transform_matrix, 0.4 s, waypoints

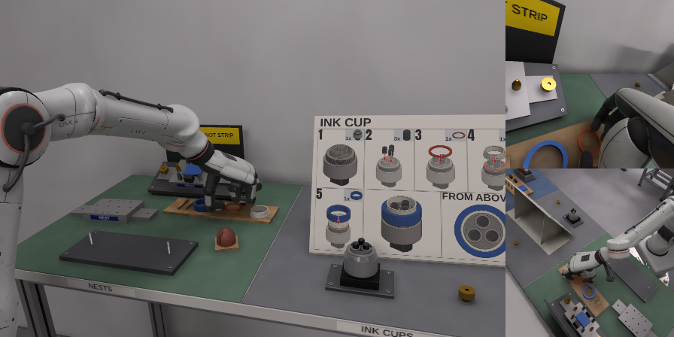R 720 142 892, 8 14 -99, 88 -47 0, 23, tips 24 36 154, 24 98 156, 9 62 100, -14 58 89, -30 56 81. Camera -6 -560 1350, 72 62 -33, 64 -77 -6
matrix: 0.463 0.883 0.078 0.720 0.873 -0.469 0.136 0.142 0.157 0.005 -0.988 0.892; gripper: 0.023; thumb: 0.024 0.036 0.154; index: 0.024 0.098 0.156; middle: 0.009 0.062 0.100; ring: -0.014 0.058 0.089; little: -0.030 0.056 0.081

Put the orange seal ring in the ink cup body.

matrix: 0.459 0.885 0.080 0.719 0.873 -0.466 0.140 0.142 0.161 0.006 -0.987 0.905; gripper: 0.022; index: 0.024 0.098 0.155; middle: 0.009 0.062 0.101; ring: -0.014 0.058 0.090; little: -0.029 0.057 0.081
